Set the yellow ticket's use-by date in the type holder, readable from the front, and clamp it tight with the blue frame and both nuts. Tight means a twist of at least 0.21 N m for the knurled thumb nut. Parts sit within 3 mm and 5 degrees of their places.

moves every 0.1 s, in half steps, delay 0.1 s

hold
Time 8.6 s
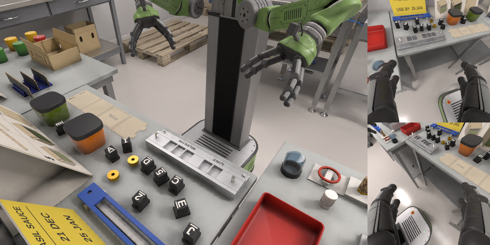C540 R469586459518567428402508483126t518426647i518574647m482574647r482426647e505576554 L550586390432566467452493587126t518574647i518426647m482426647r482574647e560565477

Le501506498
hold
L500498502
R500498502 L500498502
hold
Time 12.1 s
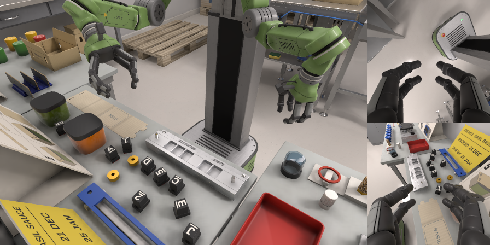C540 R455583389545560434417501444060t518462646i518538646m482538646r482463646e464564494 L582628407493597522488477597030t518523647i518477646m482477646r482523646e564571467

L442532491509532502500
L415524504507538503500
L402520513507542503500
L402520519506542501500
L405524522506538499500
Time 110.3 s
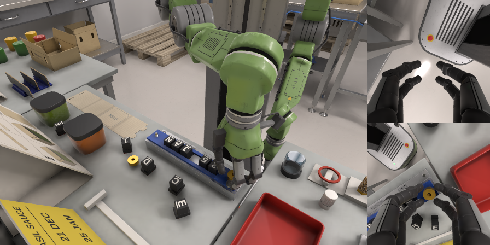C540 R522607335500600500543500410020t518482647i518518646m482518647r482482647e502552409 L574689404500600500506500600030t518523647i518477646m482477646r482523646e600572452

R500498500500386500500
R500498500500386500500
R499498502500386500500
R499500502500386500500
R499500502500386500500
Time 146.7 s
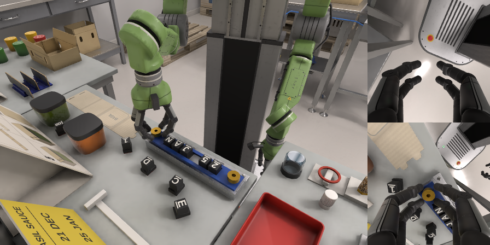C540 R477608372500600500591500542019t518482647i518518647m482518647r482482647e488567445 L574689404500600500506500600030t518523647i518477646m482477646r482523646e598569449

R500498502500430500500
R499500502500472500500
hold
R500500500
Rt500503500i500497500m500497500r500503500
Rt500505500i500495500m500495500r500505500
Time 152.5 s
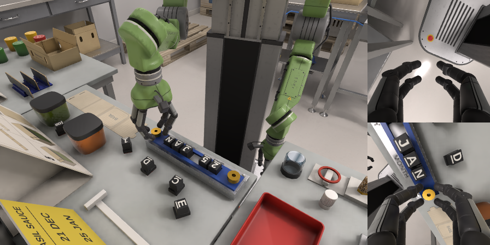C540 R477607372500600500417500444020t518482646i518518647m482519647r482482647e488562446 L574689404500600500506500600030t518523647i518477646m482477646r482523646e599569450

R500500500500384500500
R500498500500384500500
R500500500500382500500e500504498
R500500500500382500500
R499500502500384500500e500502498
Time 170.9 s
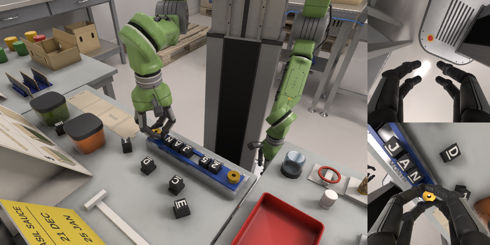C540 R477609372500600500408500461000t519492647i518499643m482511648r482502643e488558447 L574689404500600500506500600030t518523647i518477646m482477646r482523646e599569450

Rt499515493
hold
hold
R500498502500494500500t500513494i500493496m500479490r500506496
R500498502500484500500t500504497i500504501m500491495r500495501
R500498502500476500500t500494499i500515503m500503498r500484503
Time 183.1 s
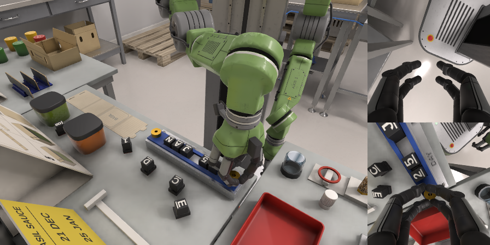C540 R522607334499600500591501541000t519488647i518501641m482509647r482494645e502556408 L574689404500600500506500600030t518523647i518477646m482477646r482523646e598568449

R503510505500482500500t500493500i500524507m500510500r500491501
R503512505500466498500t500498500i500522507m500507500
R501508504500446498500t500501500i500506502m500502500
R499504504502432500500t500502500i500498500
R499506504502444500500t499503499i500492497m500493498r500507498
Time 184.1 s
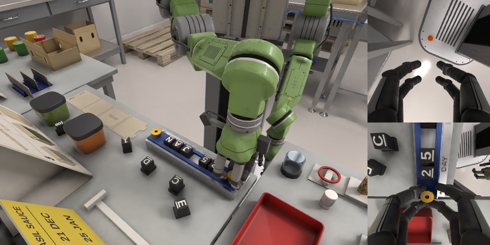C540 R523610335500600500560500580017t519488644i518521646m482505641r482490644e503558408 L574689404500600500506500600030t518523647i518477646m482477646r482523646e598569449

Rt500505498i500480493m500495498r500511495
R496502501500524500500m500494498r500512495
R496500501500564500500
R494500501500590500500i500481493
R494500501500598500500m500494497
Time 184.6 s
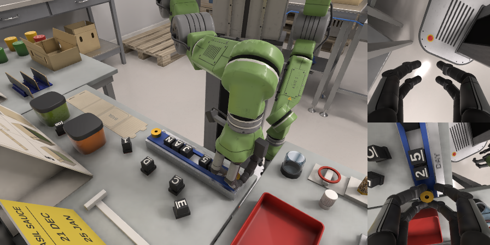C540 R523610335500600501581499558011t519490643i518517645m482505642r482493643e503557408 L574689404500600500506500600030t518523647i518477646m482477646r482523646e598569449

R492498502500600502500
R493498504500602502500
R491498504499602502500
R491498504499602502500e497494505
R497498505498490500500r500502499e500502502
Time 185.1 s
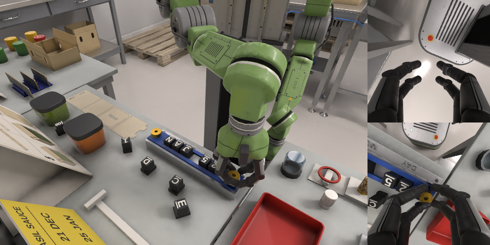C540 R524610335501600506596501471001t519493642i518510645m482509642r482502640e503551406 L574689404500600500506500600030t518523647i518477646m482477646r482523646e599569449

R499498504489460498500t500505499i500487493m500486496r500504498
Ri500492497
hold
Rt499505499i500490496m500484493r500508497
R496502509498506500500i500489496
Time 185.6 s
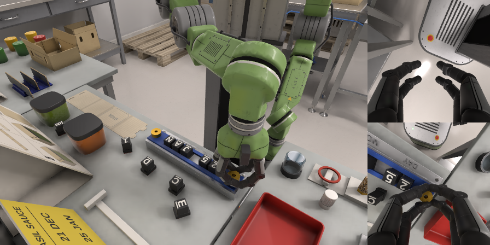C540 R524610334501600502599499489000t520495642i518506643m482510645r482499642e503552407 L574689404500600500506500600030t518523647i518477646m482477646r482523646e599569449

R496502509499522502500
R496502509500542502500t499506498i500488495m500482492r500509496
R496502509500552502500m500481492r500509496
R495504512500556502500t498506498r500509496
R495504514502556500500i500490495m500479491r500508496
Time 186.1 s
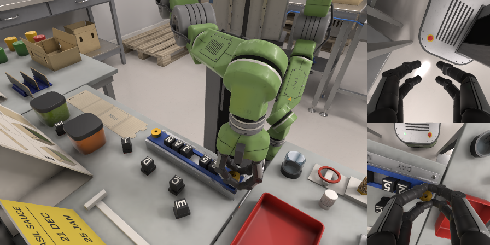C540 R524609334500600501592500460000t520494644i518504643m482511646r482502641e503551408 L574689404500600500506500600030t518523647i518477646m482477646r482523646e598569449

R497504515502556500500t499508496m500478490
R497506515502556501500t499509496i500489495m500476489r500507497
R497506515502556501500i500490495
R498508517502556501500
R498510517502556501500i500489495
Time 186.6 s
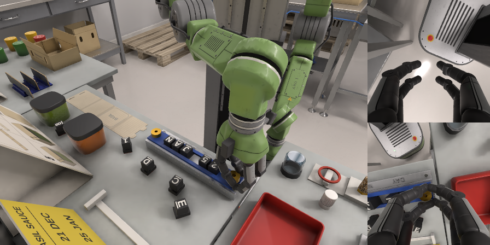C540 R523608333501600501561500421000t518494645i518503643m482514648r482505641e503549408 L574689404500600500506500600030t518523647i518477646m482477646r482523646e599569449

R498510517502556501500t500498502i500506504m500495499r500490506
R500512516504552499500t500502502i500502504m500491499
R499512515504536499500
Rt500504500i500498501m500487497
Rt500504498i500496498m500487495r500491506
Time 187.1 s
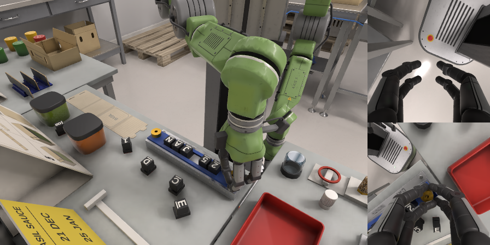C540 R523608334501600501525500403000t518493648i518507647m482517650r482508639e503546408 L574689404500600500506500600030t518523647i518477646m482477646r482523646e598569449

Rt500510495i500488494m500478491r500498502
R499498502500500500500t500515492i500481490m500471486r500504499
Rt500515492i500480490m500469485r500505498
Rr500507497
hold
R499498502500500500500
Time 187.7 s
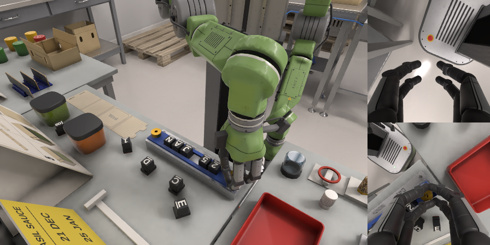C540 R523608333500600500525500403000t519495647i518505646m482514649r482506641e503546408 L574689404500600500506500600030t518523647i518477646m482477646r482523646e598569449

Rm500472486
Ri500481490
Ri500482490r500509495
Rt500513492m500473486
R499504506502494500500t500510494i500486492m500476488r500505496
R501510512502484500500t500500497i500498497m500488493r500493501
R499512515502476500500t500488500i500511500m500501497r500479504
R499510515502472500500t500484500i500516501m500506498r500475506
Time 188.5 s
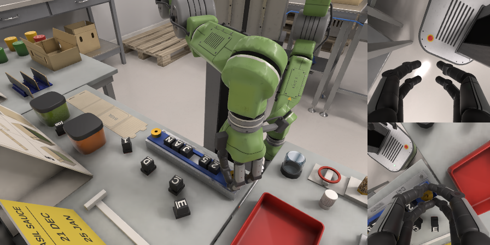C540 R523608334500600501535501406000t519492645i518507645m482515648r482505639e503547408 L574689404500600500506500600030t518523647i518477646m482477646r482523646e598569449

R497506513502472500500m500505499r500470508
R495502514502474500500t500493501i500508502r500467511
R497502513502480500500t500499501i500502501m500501500r500465511
Rt500501501r500472507
R497502503500496500500t500502500i500499500r500486503
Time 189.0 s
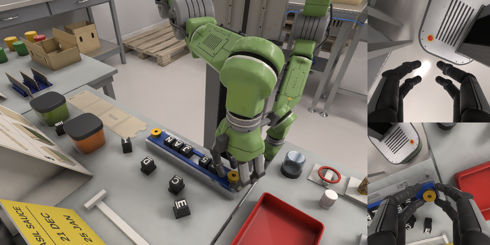C540 R523608335500600502552501415025t519479647i518520647m482520647r482480646e502548409 L574689404500600500506500600030t518523647i518477646m482477646r482523646e598569449

R495504503m500499500r500489503
Ri500499500r500491503
R493496506t500494500i500506500m500506500r500484501
R493480506t500488500i500512500m500512500r500477500
R488468511501508496500t500484500i500516499m500517499r500469498
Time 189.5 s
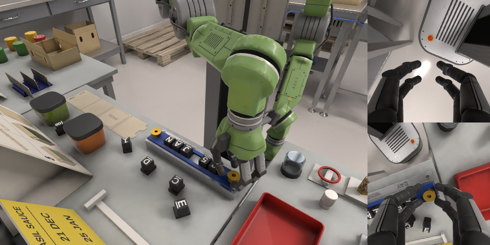C540 R523606335500600502553501415032t519475647i518524647m482523647r482475647e502547409 L574689404500600500506500600030t518523647i518477646m482477646r482523646e598569449

R480466519505518488500t500487500i500514500m500515500r500468498
R475472524508528482500r500483498
R474476521509538475500r500505500
R474480522509544469500i500502500r500513501
R473480523509546467500r500513501
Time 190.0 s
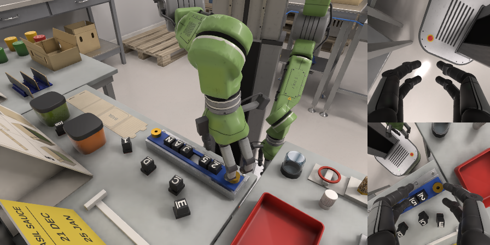C540 R517600341520598505527499404059t519463647i518538647m482538647r482455646e495543414 L574689404500600500506500600030t518523647i518477646m482477646r482523646e598569449

R470482528507546468500e465516541 Le500498500
R470482530503546469500e469534552 Le500498500
R469484532499546469500
R470484532497544468500
R470484532495544468500
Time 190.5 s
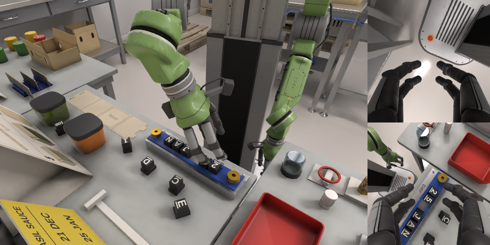C540 R510595348547588492485499401059t519462647i518538647m482538647r482461647e487549429 L574689404500600500506500600030t518523647i518477646m482477646r482523646e598569449

R470484532493544469500
R472486531489544470500
R472486531487544470500
R476486530486542475500
R480488527485538479500
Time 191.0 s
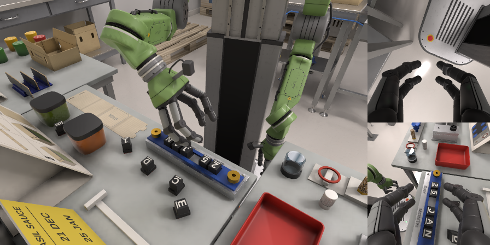C540 R503590355559571461446499416060t519462647i518538647m482538647r482462647e489554452 L574689404500600500506500600030t518523647i518477646m482477646r482523646e598569449

R486492520488526484500
R492498508494512493500
hold
R500502498
hold
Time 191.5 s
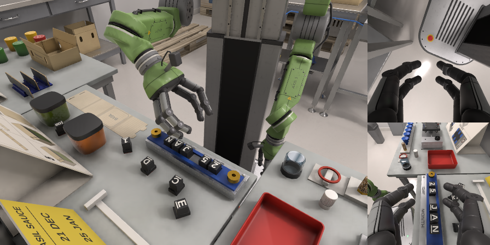C540 R501589357558564450436498423060t519462647i518538647m482538647r482462647e491555460 L574689404500600500506500600030t518523647i518477646m482477646r482523646e598569449

hold
hold
R500502500
R502502500
hold
R500500500
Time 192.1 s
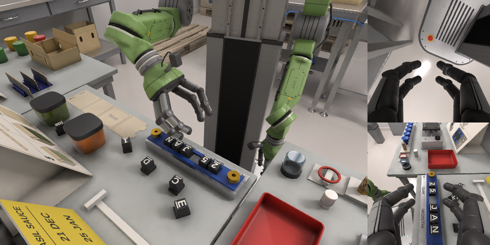C540 R501589357558564450436498423060t519462647i518538647m482538647r482462647e491555460 L574689404500600500506500600030t518523647i518477646m482477646r482523646e598569449

hold
hold
hold
hold
hold
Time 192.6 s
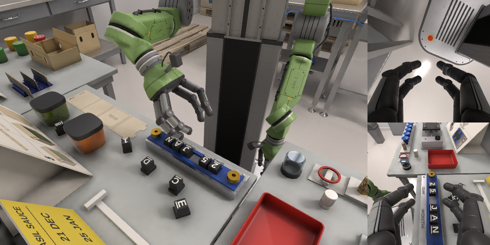C540 R501589357558564450436498423060t519462647i518538647m482538647r482462647e491555460 L574689404500600500506500600030t518523647i518477646m482477646r482523646e598569449

hold
hold
hold
hold
hold
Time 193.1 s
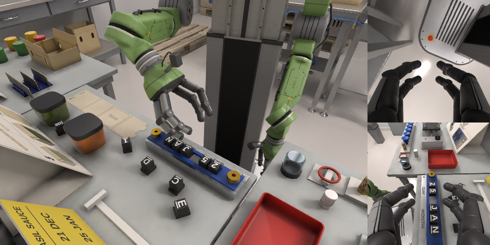C540 R501589357558564450436498423060t519462647i518538647m482538647r482462647e491555460 L574689404500600500506500600030t518523647i518477646m482477646r482523646e598569449

done
